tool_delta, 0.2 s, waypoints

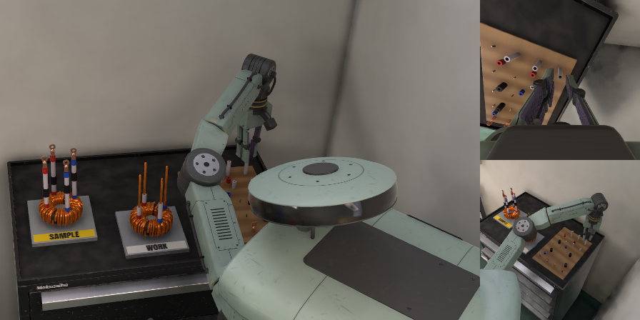R 141 1172 1766, 0 100 0, 81 0 59, 22. Base. Camera 1244, 6 56 83, 99 -10 0

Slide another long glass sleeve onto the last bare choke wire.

R500501512 B500500500
